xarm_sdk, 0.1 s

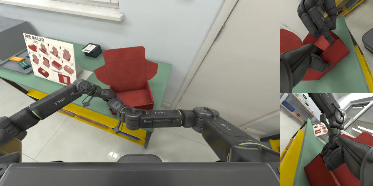R 396 155 848, 37 33 -87, 57 65 50, 0, tips 18 37 68, 14 45 106, 5 37 63, -8 34 56, -19 32 50. L 456 176 802, 9 0 -100, -14 99 -1, 5, tips 12 -33 103, 17 -50 105, 3 -50 104, -10 -50 100, -23 -50 91. Base. Head 0 54. Camera 121 -1 1362, 58 0 -81, 0 -100 0
right.set_servo_cartesian([396.4, 154.8, 847.6, 150.2, 2.9, 136.9])
right.set_gripper_position(0)
right.move_thumb(18.1, 36.9, 67.9)
right.move_index(13.6, 45.0, 106.0)
right.move_middle(5.0, 36.7, 62.6)
right.move_ring(-8.4, 33.6, 55.7)
right.move_little(-18.6, 32.3, 50.0)
left.set_servo_cartesian([456.3, 176.4, 801.6, -179.2, 5.2, -172.0])
left.set_gripper_position(49)
left.move_thumb(12.3, -32.6, 103.5)
left.move_index(17.5, -49.9, 104.7)
left.move_middle(3.4, -49.7, 104.4)
left.move_ring(-10.1, -50.2, 99.7)
left.move_little(-23.3, -50.4, 91.2)
base.move(0.0, 0.0, 0.0)
head.move(-0.1, 54.4)

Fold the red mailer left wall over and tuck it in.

right.set_servo_cartesian([399.5, 154.8, 832.8, 151.4, 3.1, 136.7])
right.move_thumb(17.4, 37.5, 67.7)
right.move_index(14.6, 36.6, 103.0)
right.move_middle(5.0, 36.5, 63.1)
right.move_ring(-8.4, 33.5, 55.9)
right.move_little(-18.7, 32.6, 50.5)
left.set_servo_cartesian([457.3, 176.3, 799.5, -179.1, 5.1, -172.0])
left.set_gripper_position(5)
left.move_thumb(12.8, -47.0, 97.5)
left.move_index(16.9, -42.9, 101.9)
left.move_middle(3.7, -43.6, 101.9)
left.move_ring(-10.0, -49.0, 99.1)
left.move_little(-23.4, -50.4, 91.2)
head.move(-0.2, 54.3)
